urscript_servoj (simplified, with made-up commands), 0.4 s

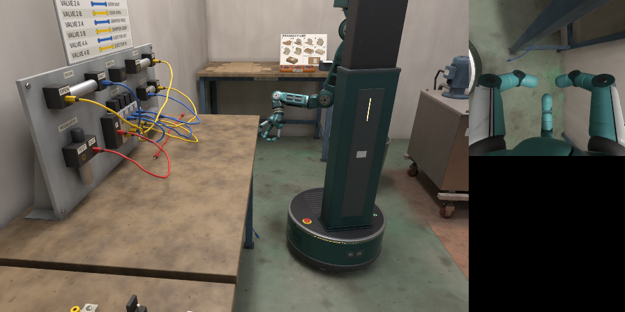R joints -57 8 85 34 -108 6, 175 384 635, -17 59 -79, 72 62 31, 32, tips 0 -25 136, 21 12 137, -21 12 137. Torso joints 561. Base. Camera -1447 740 1290, 90 -11 -42, -12 -99 -2
servoj([-1.0030, 0.1378, 1.4763, 0.5945, -1.8823, 0.1038])
rq_move(200)
set_thumb([0.000, -0.025, 0.136])
set_index([0.021, 0.012, 0.137])
set_middle([-0.021, 0.012, 0.137])
set_torso([0.561])
set_base([0.000, 0.000, 0.0000])

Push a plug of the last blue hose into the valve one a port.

servoj([-1.0033, 0.1365, 1.4934, 0.5974, -1.8951, 0.1133])
set_thumb([0.000, -0.024, 0.136])
set_index([0.021, 0.013, 0.137])
set_middle([-0.021, 0.013, 0.137])
set_torso([0.519])
